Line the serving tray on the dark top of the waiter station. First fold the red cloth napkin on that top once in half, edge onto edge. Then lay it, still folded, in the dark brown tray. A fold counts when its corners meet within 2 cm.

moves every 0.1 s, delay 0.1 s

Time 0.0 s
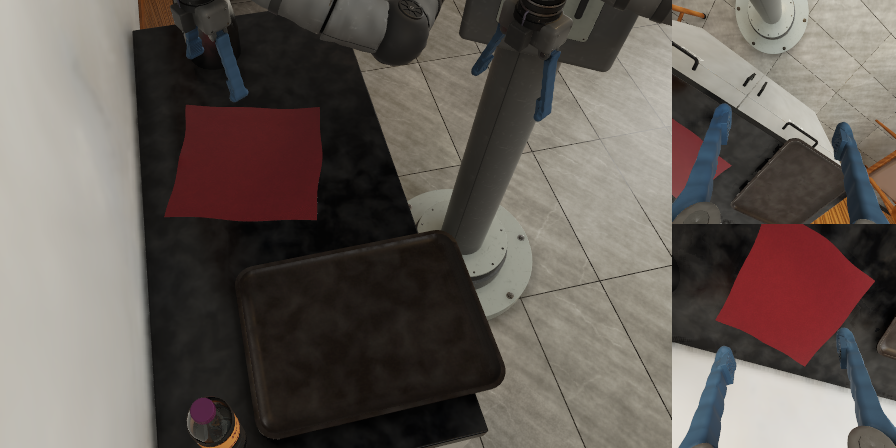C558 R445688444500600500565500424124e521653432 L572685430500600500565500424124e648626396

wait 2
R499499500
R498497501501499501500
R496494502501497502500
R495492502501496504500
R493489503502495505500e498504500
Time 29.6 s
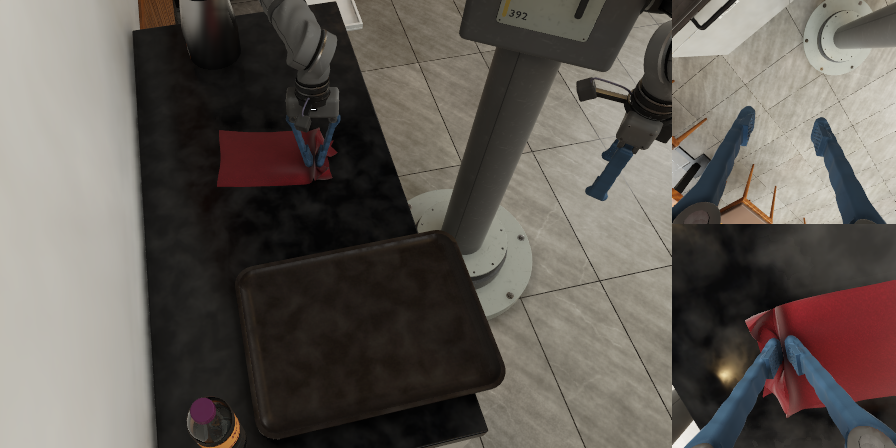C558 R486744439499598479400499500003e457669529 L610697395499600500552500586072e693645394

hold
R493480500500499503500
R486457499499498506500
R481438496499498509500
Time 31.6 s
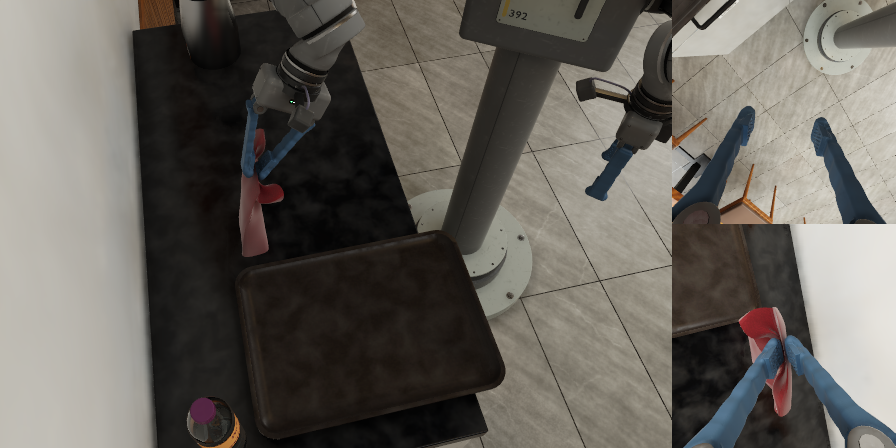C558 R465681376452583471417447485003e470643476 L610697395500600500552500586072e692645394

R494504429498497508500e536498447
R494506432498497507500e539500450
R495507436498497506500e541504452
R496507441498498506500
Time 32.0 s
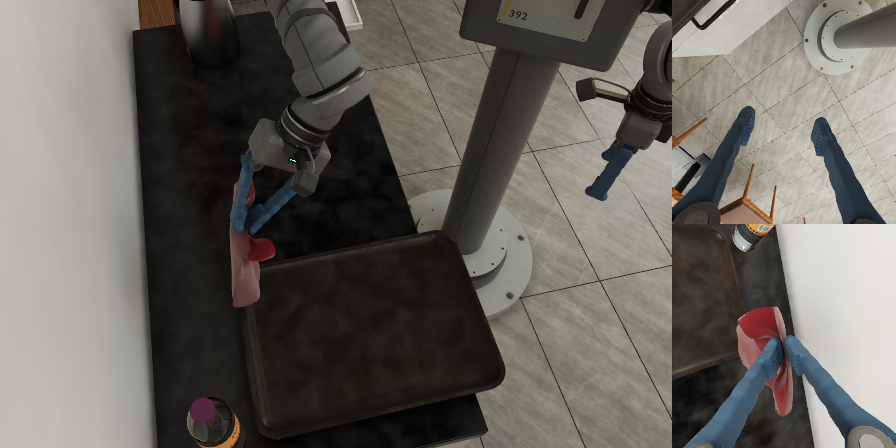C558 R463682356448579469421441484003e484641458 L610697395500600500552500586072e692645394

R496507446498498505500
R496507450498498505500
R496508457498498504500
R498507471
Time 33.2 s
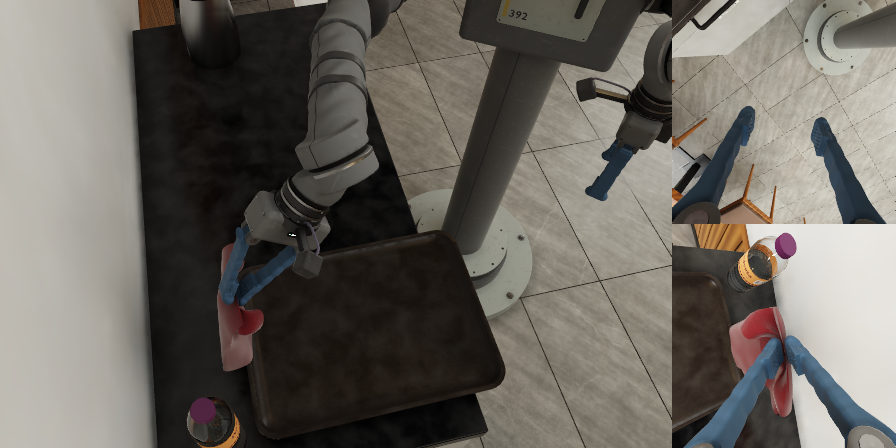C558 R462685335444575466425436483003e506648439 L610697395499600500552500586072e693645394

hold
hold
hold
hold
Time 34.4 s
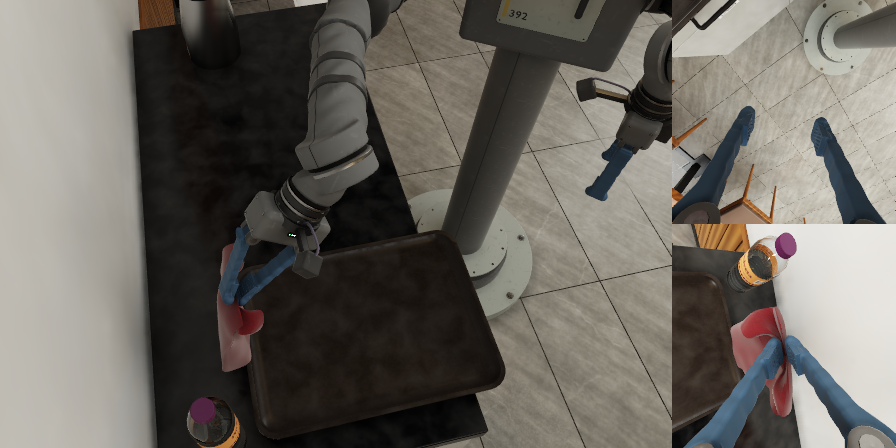C558 R462685335444575466425436483003e506648439 L610697395499600500552500586072e693645394

hold
hold
hold
hold
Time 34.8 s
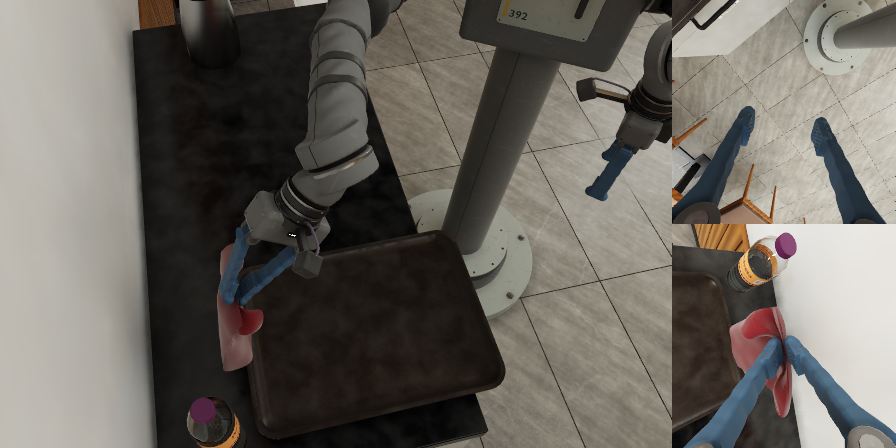C558 R462685335444575466425436483003e506648439 L610697395499600500552500586072e693645394

hold
hold
hold
hold
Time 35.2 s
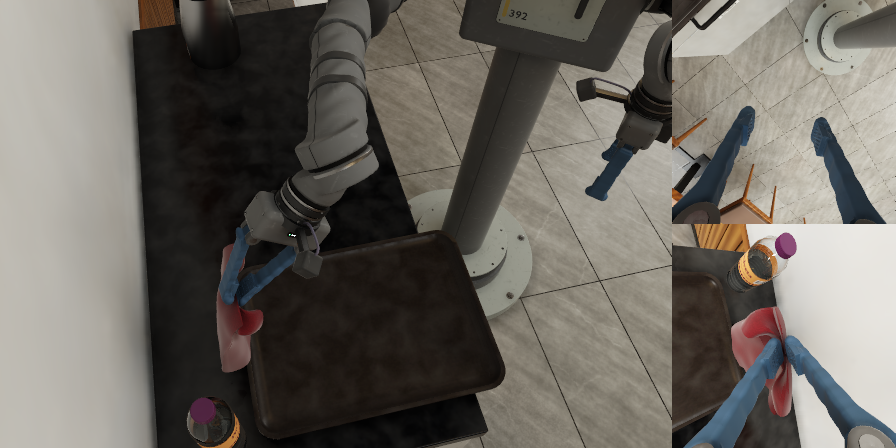C558 R462685335444575466425436483003e506648439 L610697395499600500552500586072e693645394

hold
hold
hold
hold
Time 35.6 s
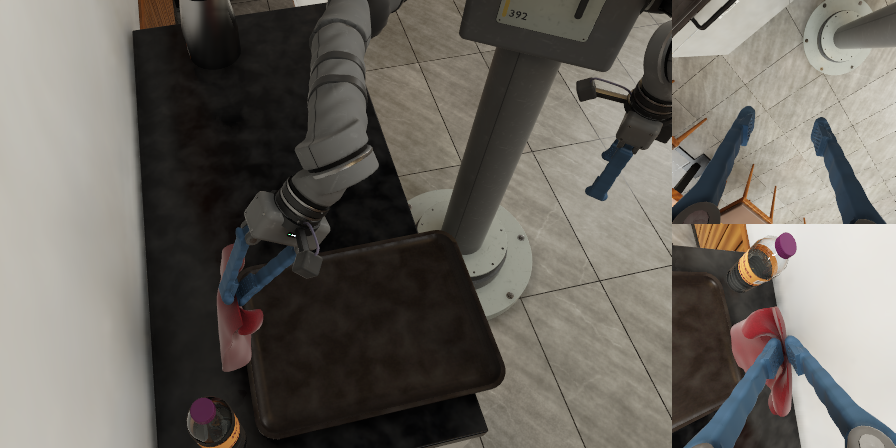C558 R462685335444575466425436483003e506648439 L610697395499600500552500586072e693645394

hold
hold
hold
hold
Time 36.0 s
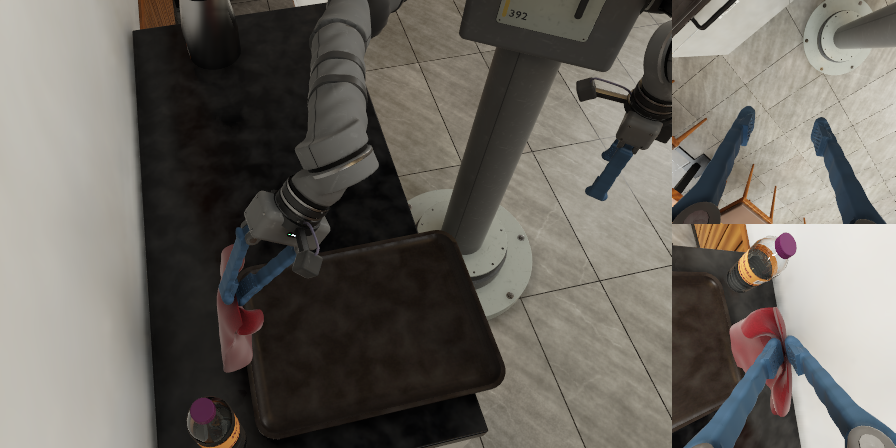C558 R462685335444575466425436483003e506648439 L610697395499600500552500586072e693645394

hold
hold
hold
hold
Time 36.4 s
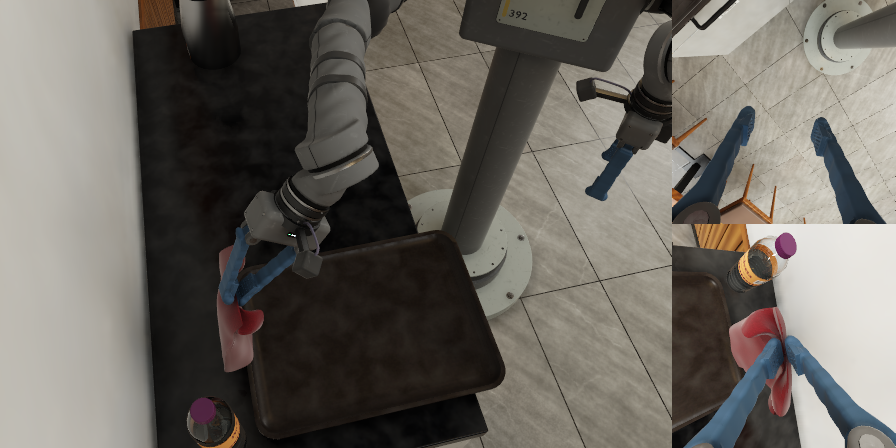C558 R462685335444575466425436483003e506648439 L610697395499600500552500586072e693645394

hold
hold
hold
hold
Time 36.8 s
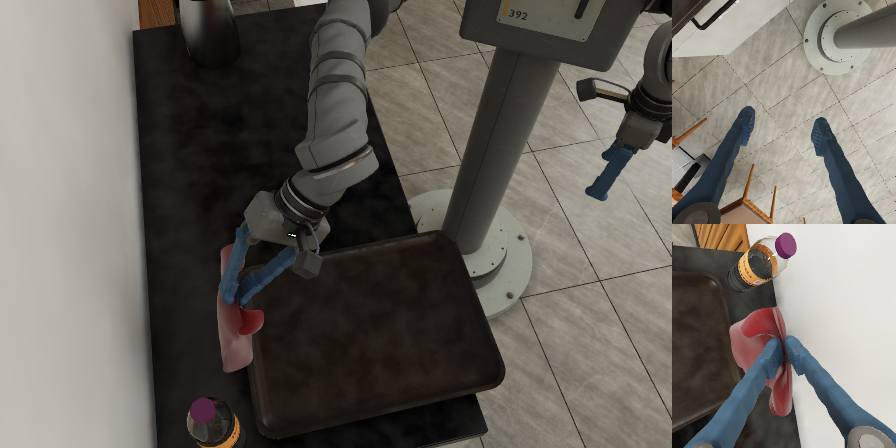C558 R462685335444575466425436483003e506648439 L610697395499600500552500586072e693645394

hold
hold
hold
hold
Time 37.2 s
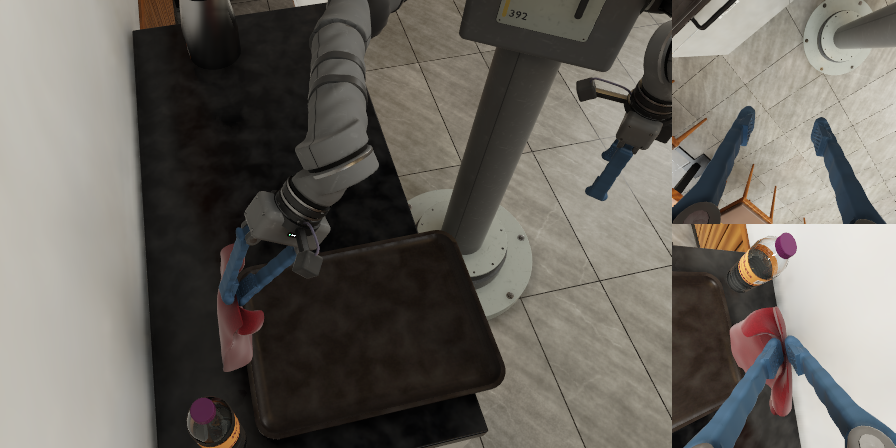C558 R462685335444575466425436483003e506648439 L610697395499600500552500586072e693645394

hold
hold
hold
hold
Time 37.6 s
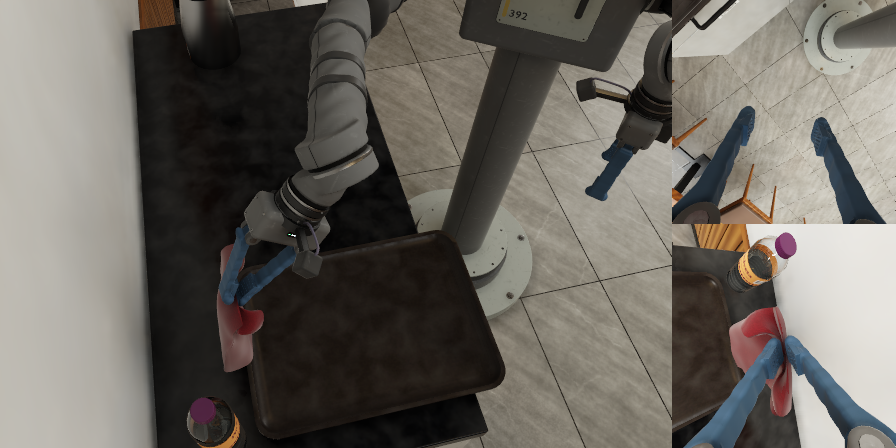C558 R462685335444575466425436483003e506648439 L610697395499600500552500586072e693645394

hold
hold
hold
hold
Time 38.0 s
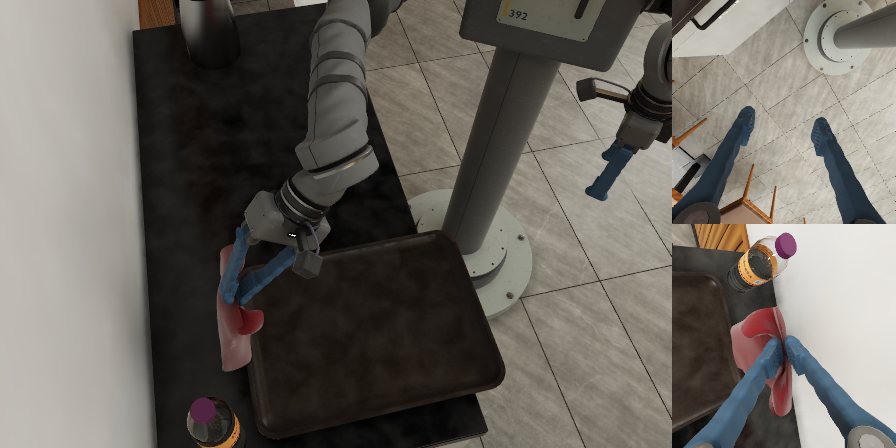C558 R462685335444575466425436483003e506648439 L610697395499600500552500586072e693645394

hold
hold
hold
hold
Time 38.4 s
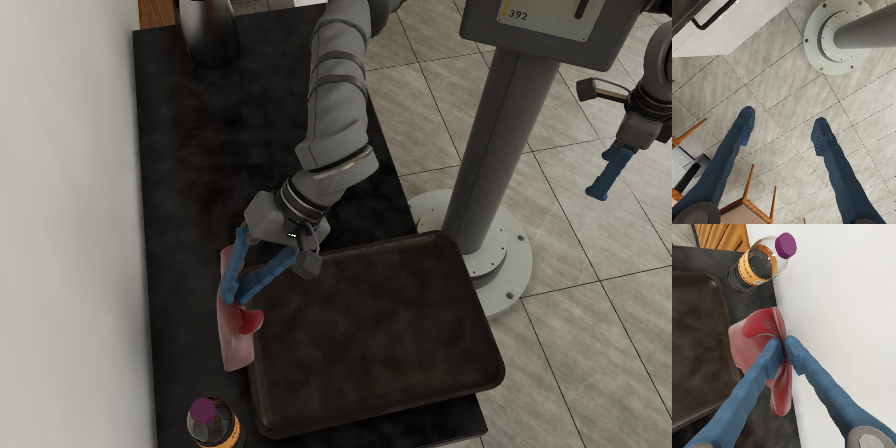C558 R462685335444575466425436483003e506648439 L610697395499600500552500586072e693645394

hold
hold
hold
hold
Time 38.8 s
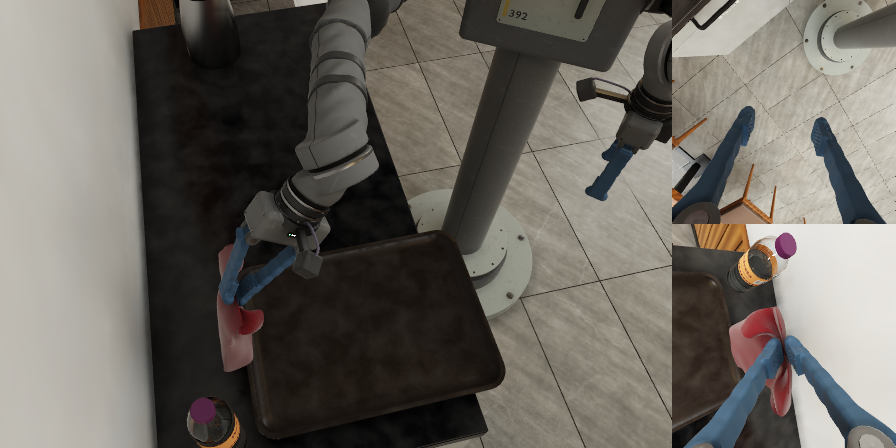C558 R462685335444575466425436483003e506648439 L610697395499600500552500586072e693645394

hold
hold
hold
R512509502501500494500
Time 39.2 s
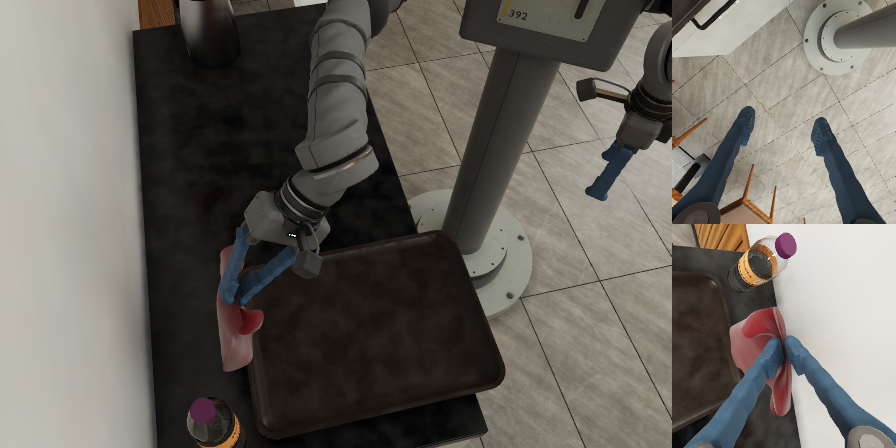C558 R462685335444575466425436483003e506648439 L610697395499600500552500586072e693645394

R525519505503500487500
R537528507504500482500
R541532509505500480500
R542535509505500480500
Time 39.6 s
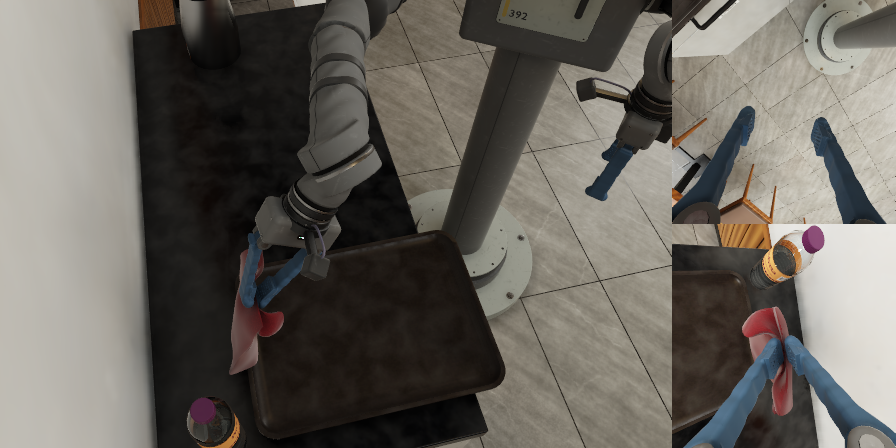C558 R473694337460586469414453481003e505649439 L610697395499600500552500586072e693645394

R542536510505500480500
R542537509504500481500
R541537510504500482500
R540538509504500482500
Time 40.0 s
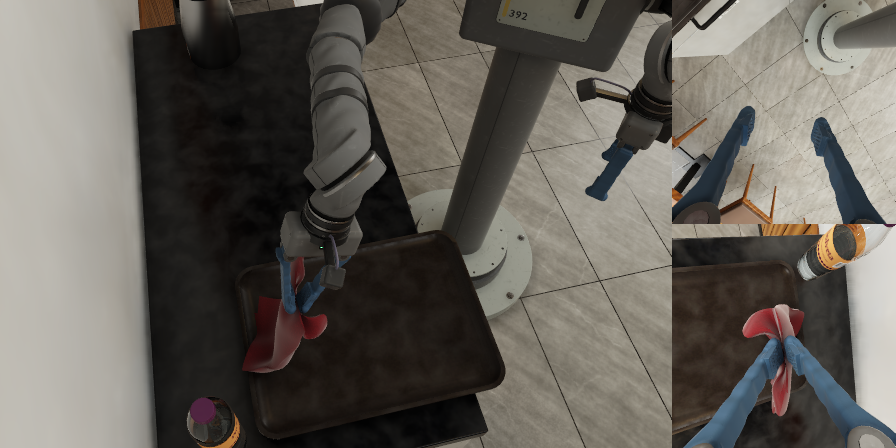C558 R486705340477594473407471479003e503654440 L610697395499600500552500586072e693645394

R540537509504500483500
R539537509504500484500
R538536509503500485500
R535533508503500487500
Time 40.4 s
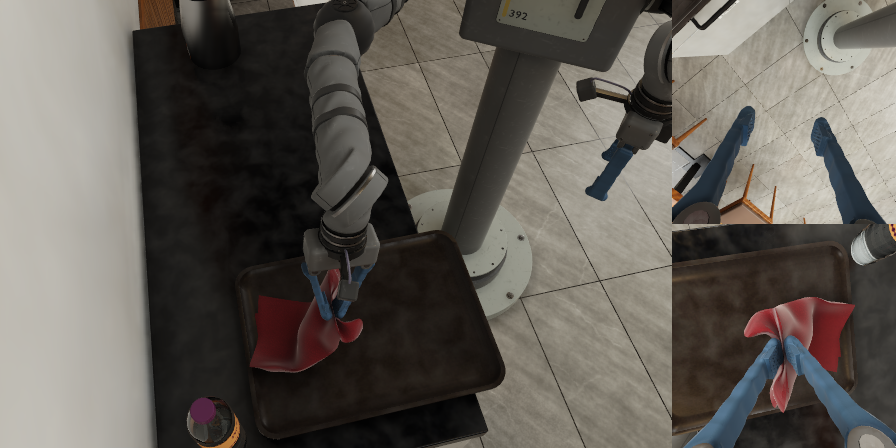C558 R499718343495597478403490478003e500661441 L610697395499600500552500586072e693645394

R532530507502500490500
R529527506
R525525506
R516523504
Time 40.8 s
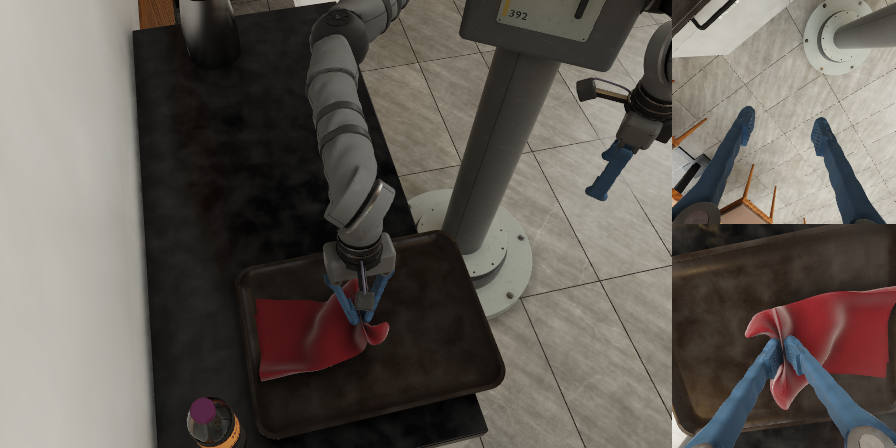C558 R511729345503598479402499478003e499667441 L610697395499600500552500586072e693645394

R505522502500500499500
R495521499
R489520498
R486519497
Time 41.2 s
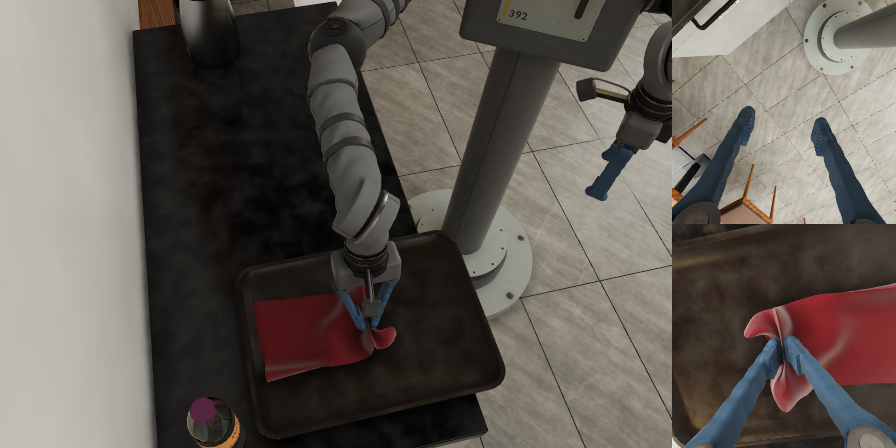C558 R509736345504598480402500478003e499671442 L610697395499600500552500586072e693645394

R486518497
R487515497
R490514497
R494510498
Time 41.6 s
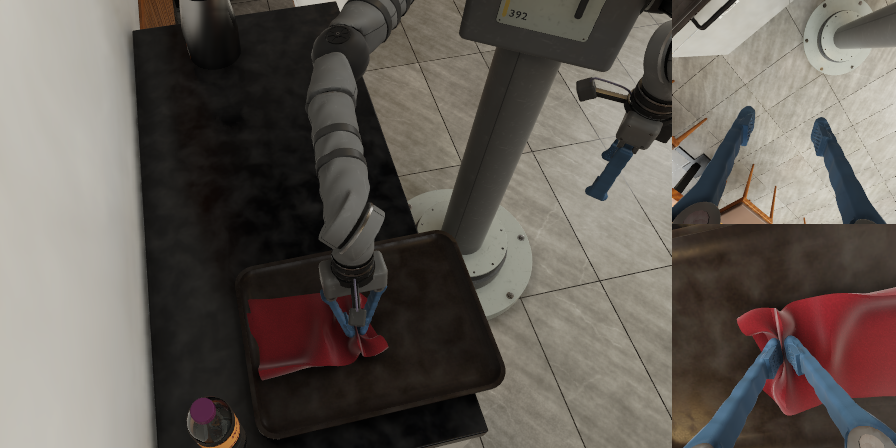C558 R505741344504598480402500478003e500674441 L610697395499600500552500586072e693645394

hold
hold
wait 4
R499502501
hold
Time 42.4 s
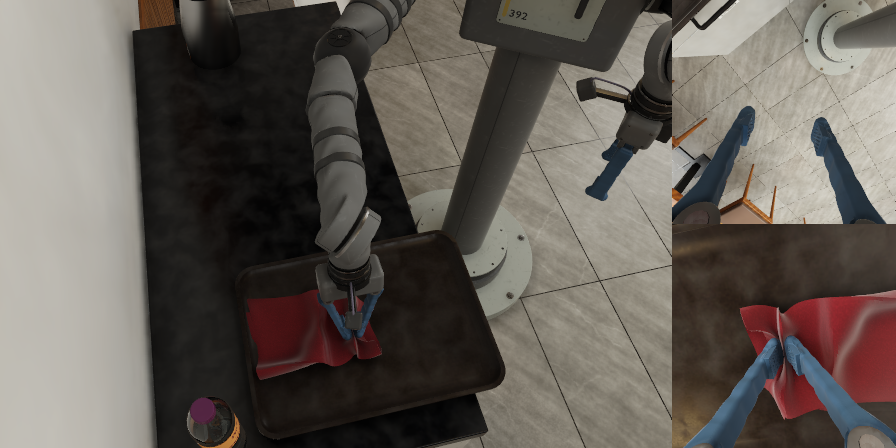C558 R505741344504598479402500478003e501674441 L610697395499600500552500586072e693645394

hold
hold
R506502501
R512501503500500500512
R519501505
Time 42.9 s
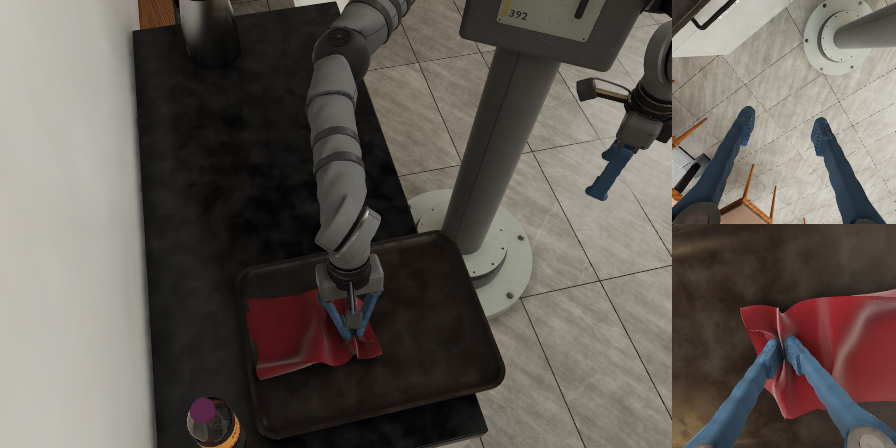C558 R505741344504598479402500478003e500674441 L610697395499600500552500586072e693645394

R523501506500500500528
R526501506
R528502506501500500515
R524501505
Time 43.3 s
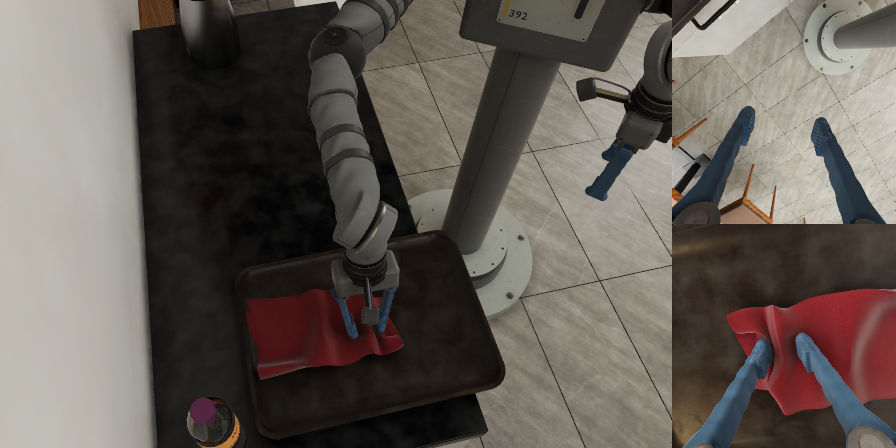C558 R513741346504598479402499478036e498675442 L610697395499600500552500586072e693645394

R519502504501499500517
R514502503
R513502503500500500517
R512502503
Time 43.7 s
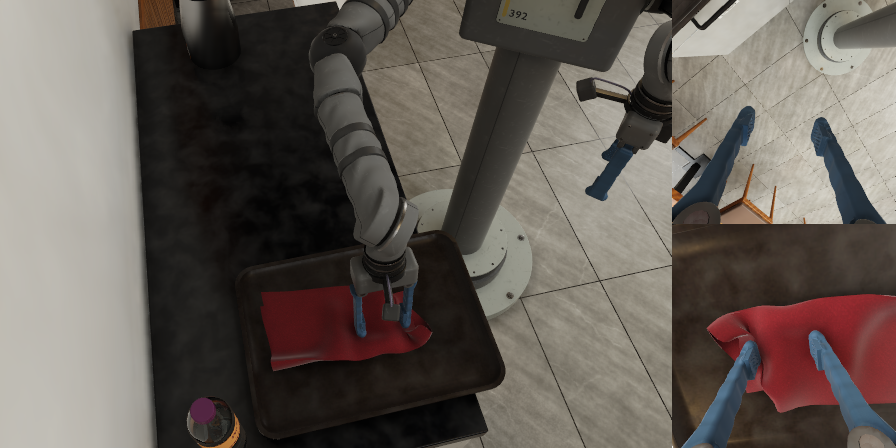C558 R519741347504598480402500478067e499675442 L610697395499600500552500586072e693645394

R512502503500500500516
R513502503
R514502503
R511502503
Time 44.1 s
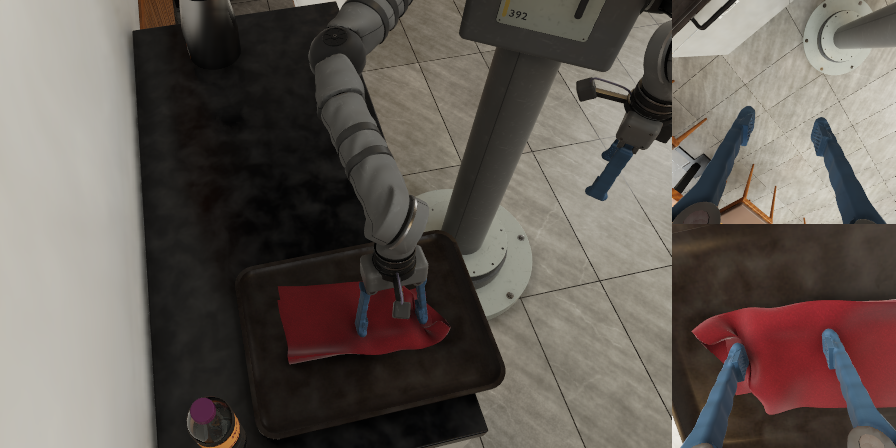C558 R523741348505598480402500478093e499675442 L610697395499600500552500586072e693645394

hold
hold
R501501500
hold
hold
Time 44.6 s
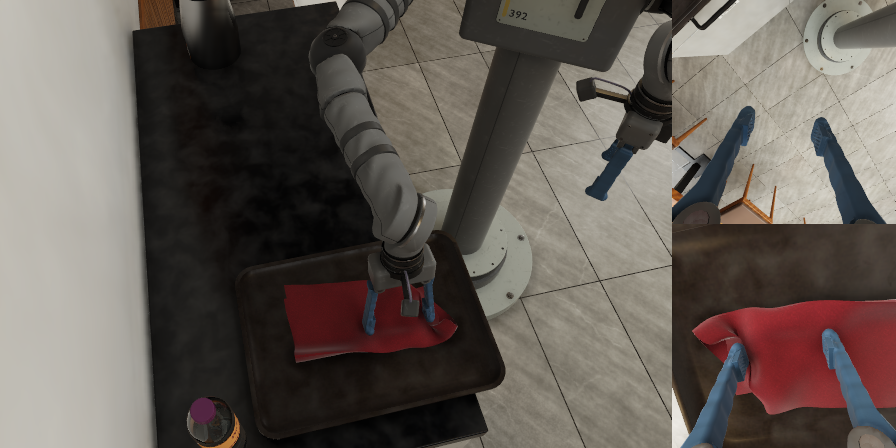C558 R526741349505598480402500478093e499675442 L610697395499600500552500586072e693645394

R501487500
R502471500
R504455500
R506448501
R508444502
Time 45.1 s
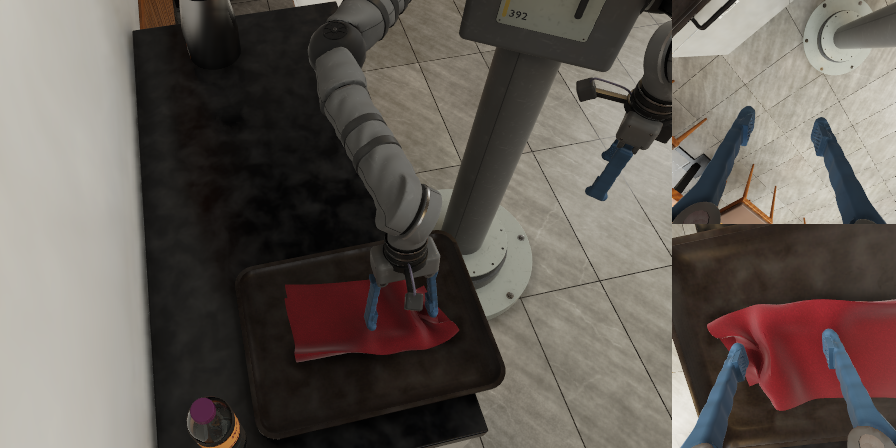C558 R527729349504598480402500478093e498668442 L610697395499600500552500586072e693645394

R512441503
R516441504
R518444504
R513461503
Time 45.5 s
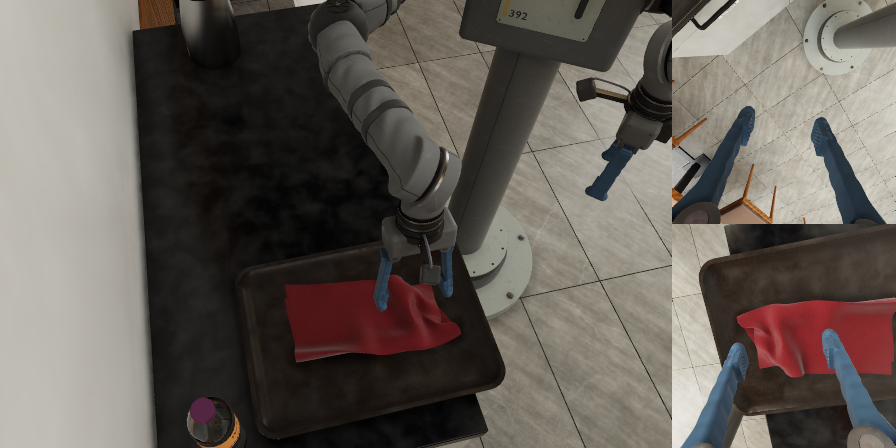C558 R531712350504598479402500478093e500656441 L610697395499600500552500586072e693645394

R507480502
hold
hold
hold
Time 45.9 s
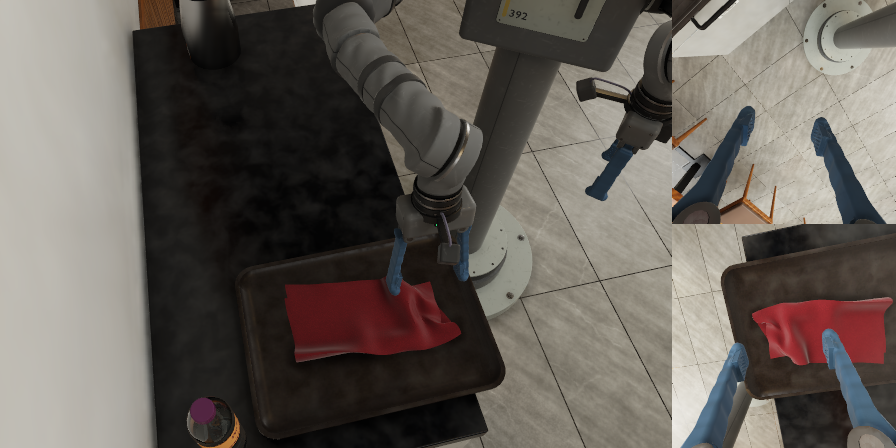C558 R533704351504598480402500478093e501653441 L610697395499600500552500586072e693645394

R476504507500500500486e483507510 L478502493493510498500
R453510515500500500472 L455505485486521495500
R434516520 L434509480480529493500
R433519521500500499460 L428512479478532493500
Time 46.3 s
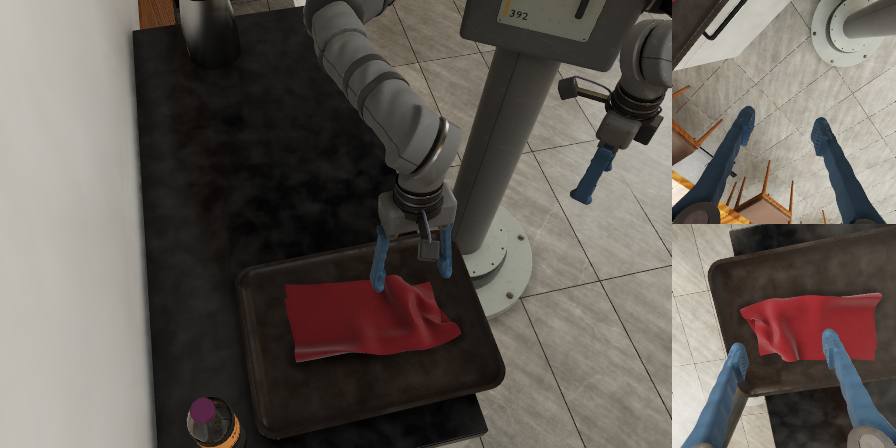C558 R521707354504598480402500478088e493656446 L598699391503599488567507574072e679641391

R440520520500500500463 L429517479477533494500
R444522519500500500471 L428521480477534494500
R448525517 L428525480477534494500
R452526515500500500494 L430528480476535494500e439506505
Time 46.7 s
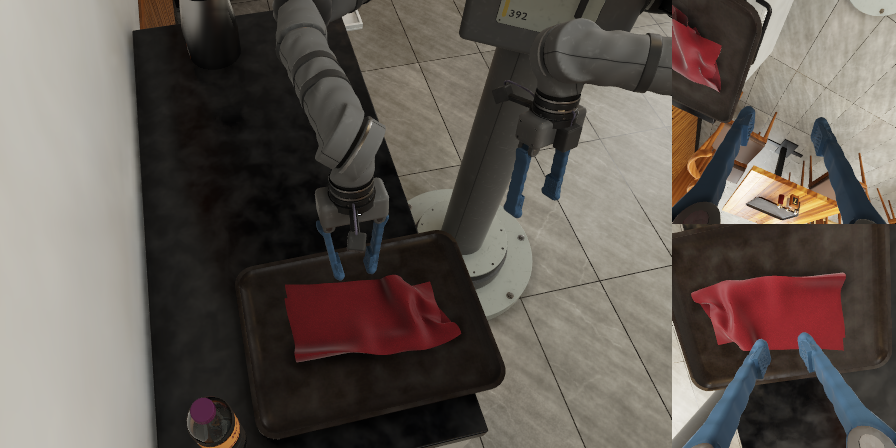C558 R499715361505598480402500478031e482660456 L571706383500591459593516535072e654636391

R457530514 L432532480476536494500
R462531512 L436534480475537494500
R469533510 L442536480475537494500e460512507
R476533508 L449537479475537494500e467510507
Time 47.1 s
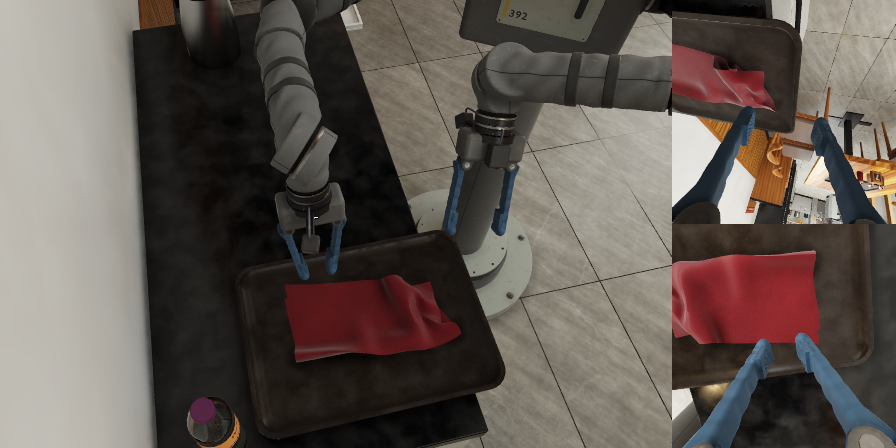C558 R487725365505598480402500478030e476665461 L552717377487579440599512495072e636640393

R483533505 L460536479478533494500
R489531504 L470534480482528495500
R494522502 L483524486488519497500
hold
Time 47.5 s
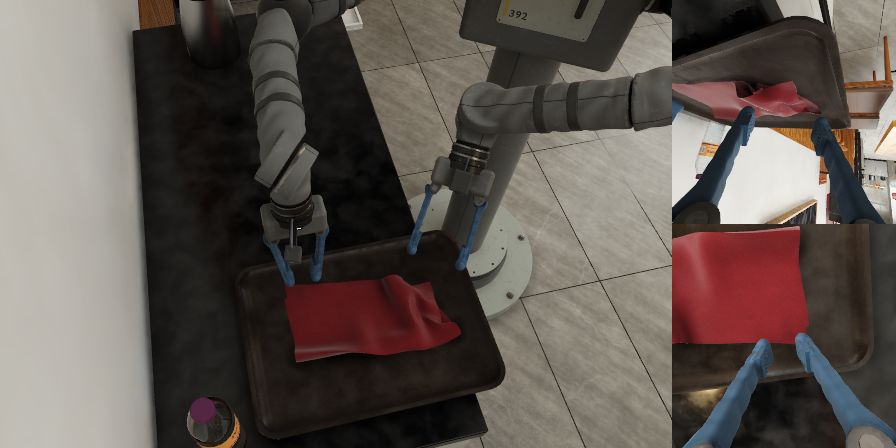C558 R483735367505598480402500478030e475671463 L540728370470565430592500461072e629645394

L497503498
hold
hold
hold
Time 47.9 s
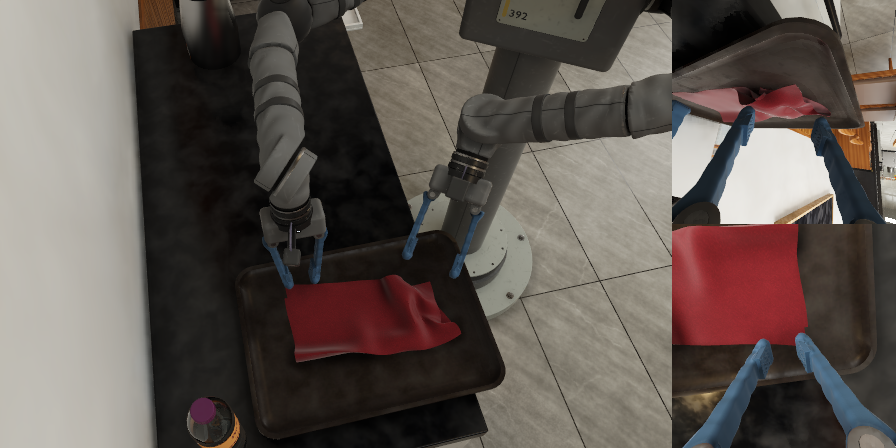C558 R482736367505598480402500478030e475671463 L539729370468564430591499458072e630646394

R500493498498509499500 L501496498506489505496
R501486495496518498503 L501492495511478510493e494495503
R501481491495526497500 L502490492516470515500e494497503
R502482488494529497505 L502490489517467516500
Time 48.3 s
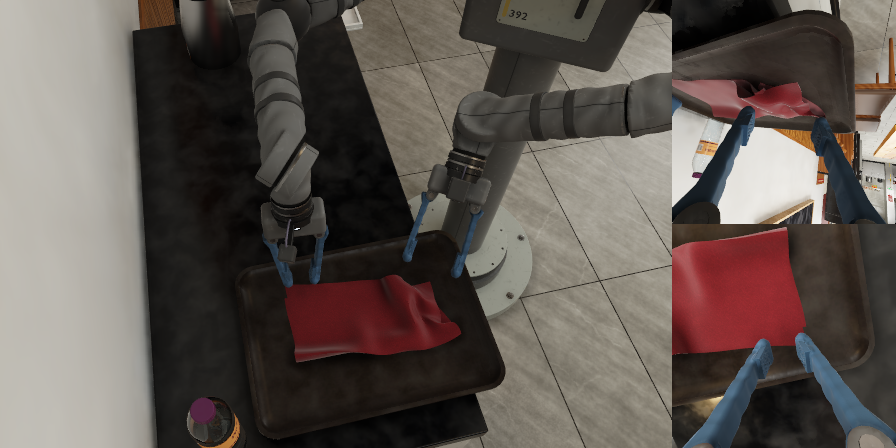C558 R483731365502597475400502499030e474671464 L540726368477570432597515482065e628645394

R503485484494530496500 L503492485518466516496
R504487481494530496507 L504494482518465516493
R504489478494530496500 L504495480518465517500
R504490476494530497500 L505496477517466517496
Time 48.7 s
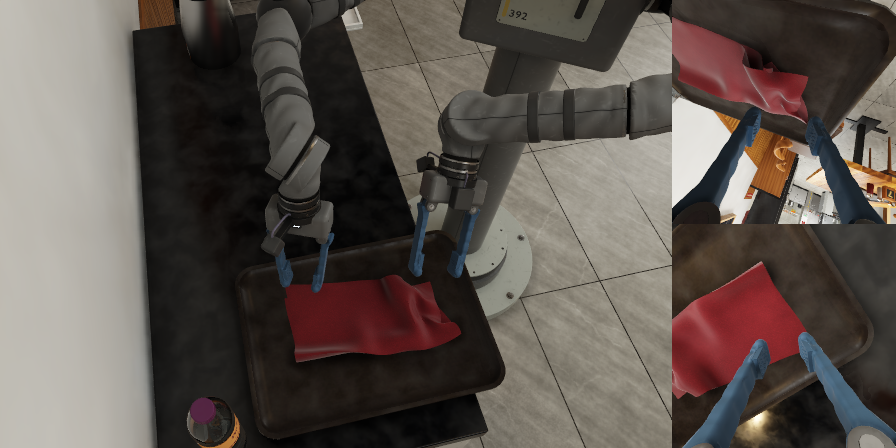C558 R484727358496595468406508534037e476671462 L541724362489580441591533527054e628649394

R504492474494529497500 L506498476517466517500
R505494473494529497503 L505499475517466516497
R505496473494530497500 L505501475518466516500
R505498473494530497500 L505502475518466517500
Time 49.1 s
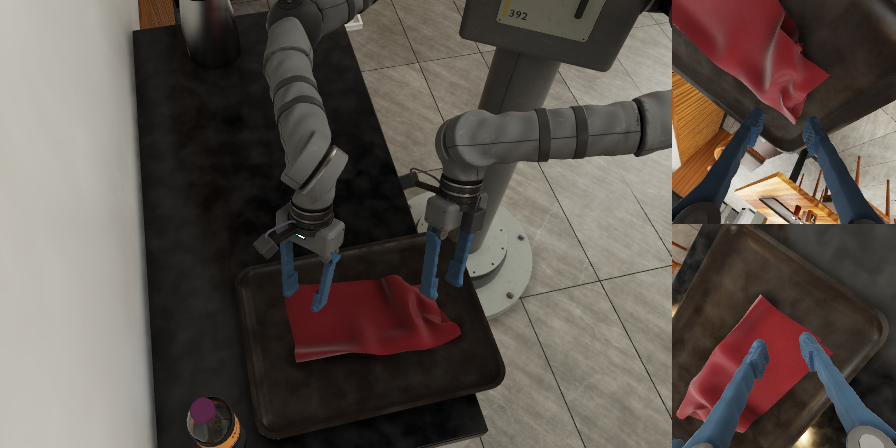C558 R485725350489593465421513560040e482671456 L542724354493588454568538563051e629654392

R505500474493530497500 L506503475517466517500
R505501474493530497500 L506505476517465517500
R504503476494530498500 L505506478517466516500
R504504478494530498500 L504507480517466516500
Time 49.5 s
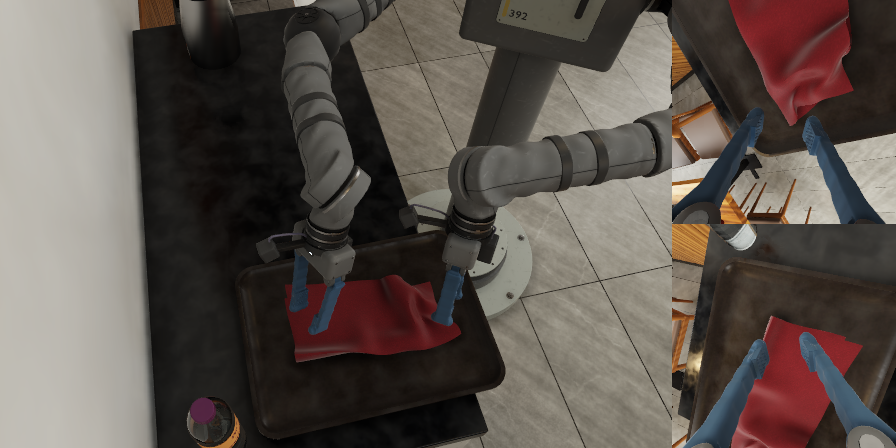C558 R487725341480591464448521582040e490672448 L544725346491595470529531591051e630660392

R503506481494529497500e527498480 L504508482517466517500e503523498
R502507485493529497500e526495482 L503509485517466517500
R502508488494530497500e524494484 L503511489517465517500
R502509492494528498500e523495486 L502511492517467516500
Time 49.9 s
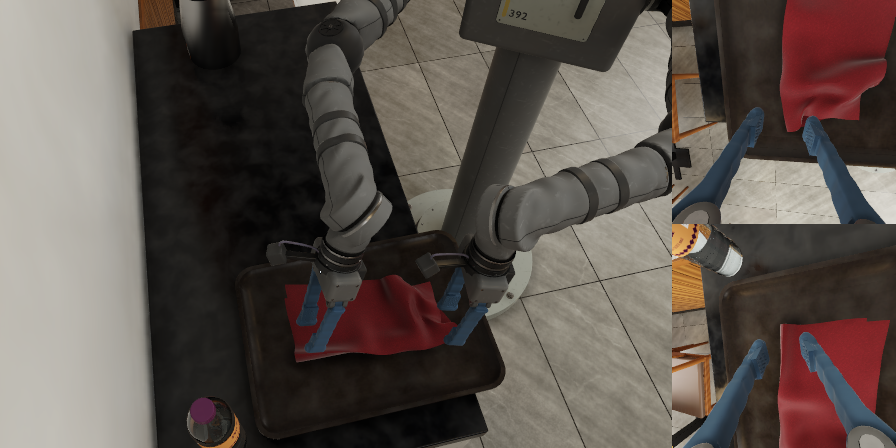C558 R488728335470590467484530594040e500671441 L546729341479597487479509597051e631668391

R501507496496520498500e516497490 L501507496512477511500
hold
R500501499499504500500
R500500500
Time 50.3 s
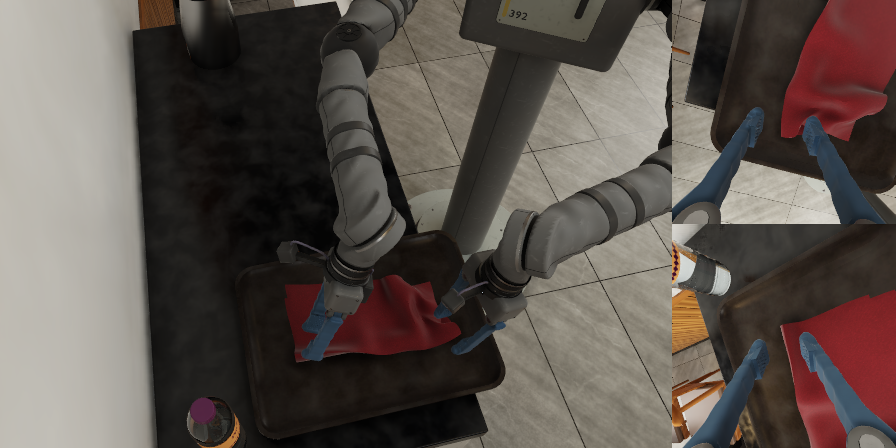C558 R488729335467589468497532595040e504670439 L546730340474596491464499593051e633672390

hold
hold
R497498500503497505500 L497502499498500506490
R496497500507494510500 L495503498495500511500
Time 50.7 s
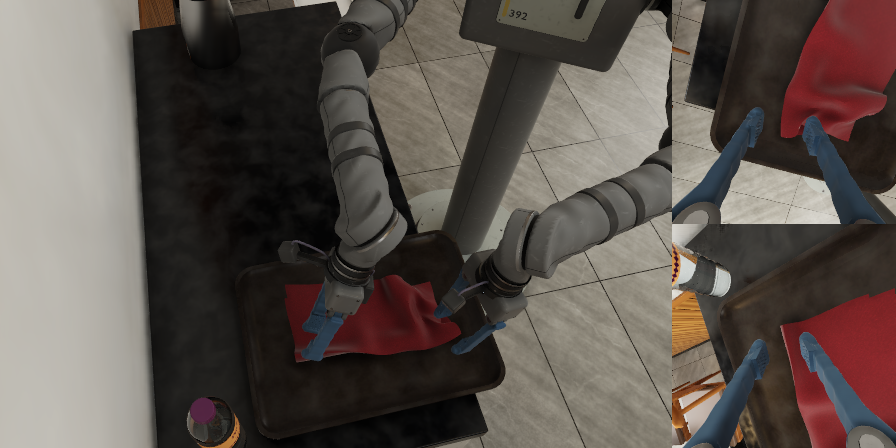C558 R487729335465588469495531595040e504670438 L545730340471595490465500594051e634672390

R496501500510492514500 L495506498494500515500
R497507500510492514500 L495508498494500515500
R497514500507495511500e522503490 L496513499496500511500
R498518500 L498517499
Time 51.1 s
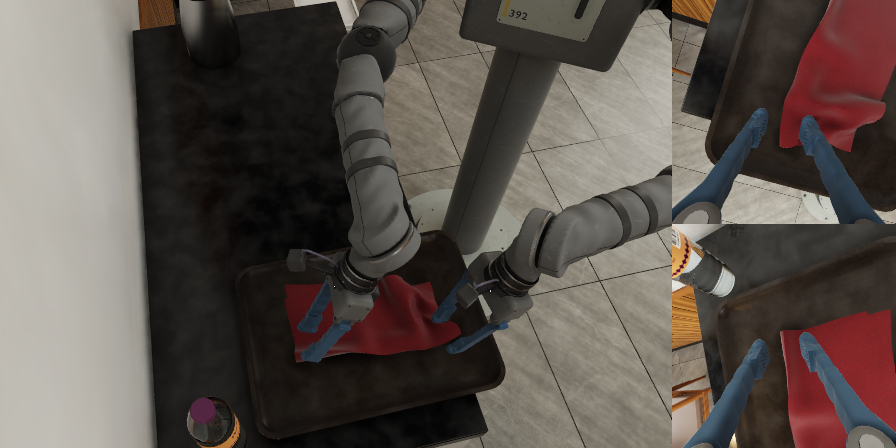C558 R486731335455586475484520597040e512670434 L544733339458589484465500593041e645681389

R499519500 L500518500499500503500
R500518500 L500517501
R501512500 L500512500
L500506500
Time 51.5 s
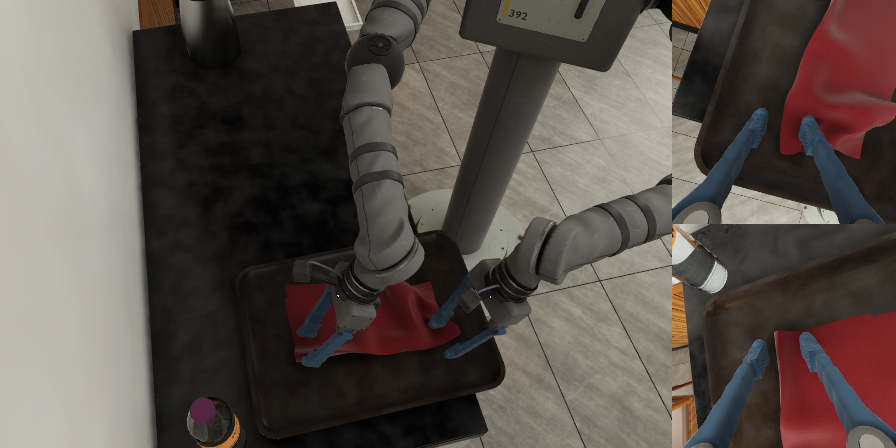C558 R486737335453585475483519597040e514672434 L544738339456588483465500593041e646685389

hold
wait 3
R499501500 L500501500
R499502499 L499502499
R498503499 L498503499
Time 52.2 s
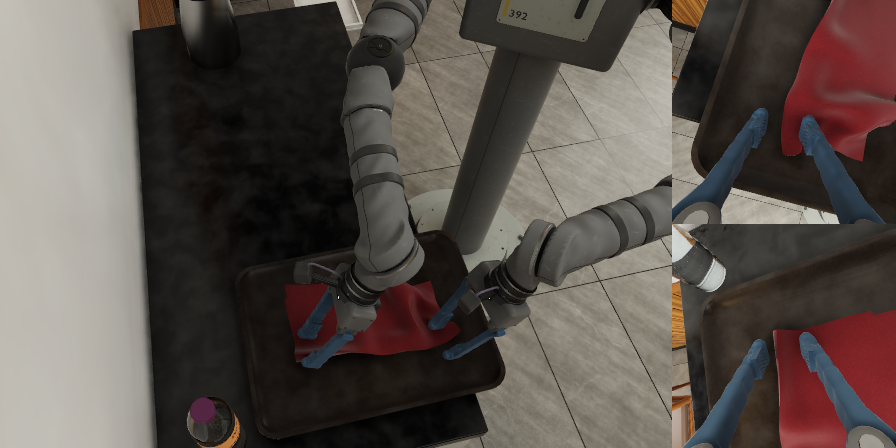C558 R486738335453585475483519597040e515673434 L544739339456588483464500593041e646685389

R499503499 L498504499
R499503499 L498504500
R499502499
L499502500
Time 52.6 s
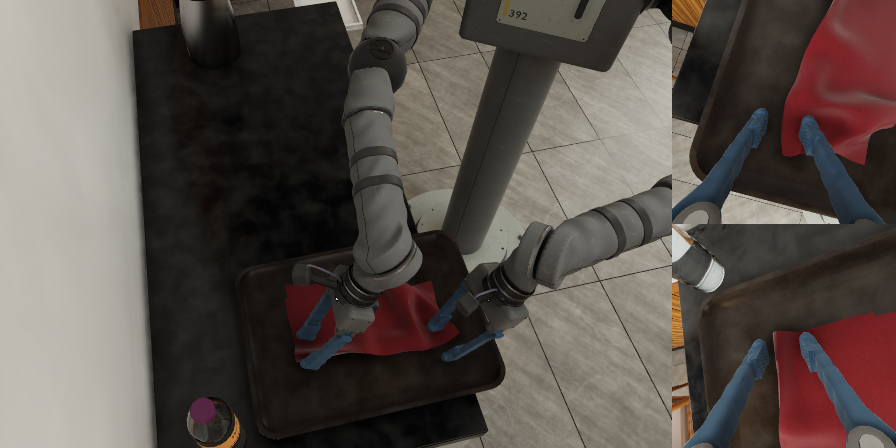C558 R486739334453585475483519597040e516673433 L543740339456588483465500593041e645686389

hold
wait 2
R500501500 L499502500
R499502500
R498503499 L499503500
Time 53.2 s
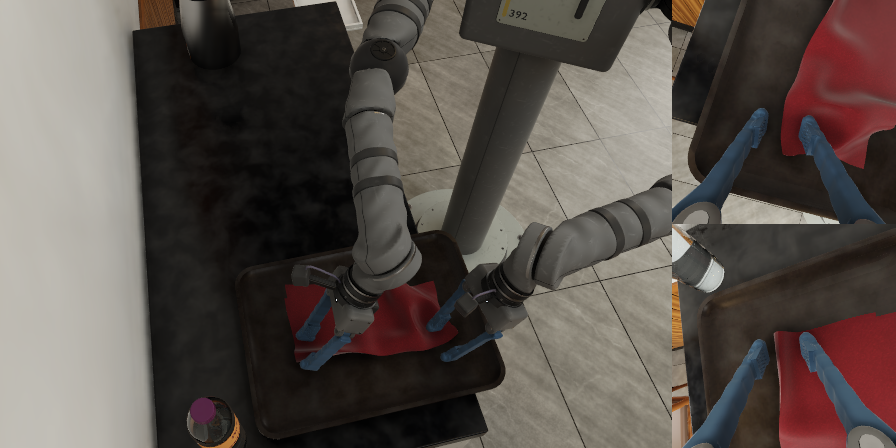C558 R486739334453585475483519597040e516674433 L543740339456588483465500594040e645686389

hold
R499503499
hold
hold
